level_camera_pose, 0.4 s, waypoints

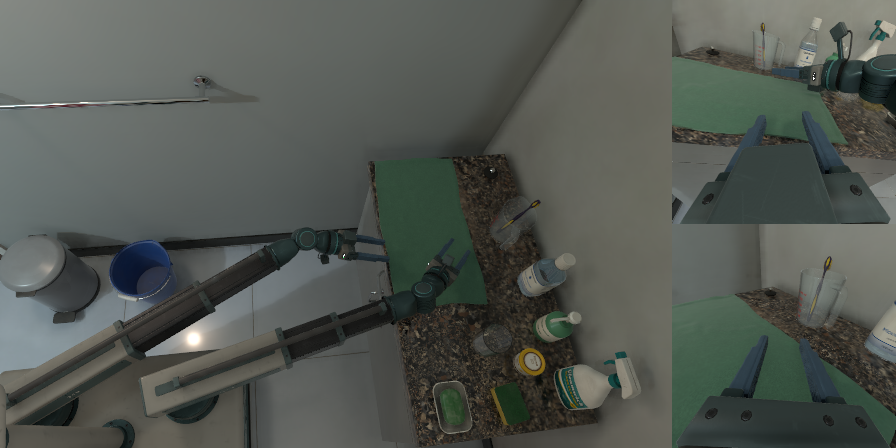R 452 1140 495, 60 31 74, 78 0 -63, 46. L 220 1132 477, 96 28 0, 9 -31 -95, 53. Camera 2075, 7 90 44, 100 -7 0
R613785374560531574578500437046 L555783369596528500509469405053

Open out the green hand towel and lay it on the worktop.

R618786364568533565569500428049 L559785361595531489496479402053
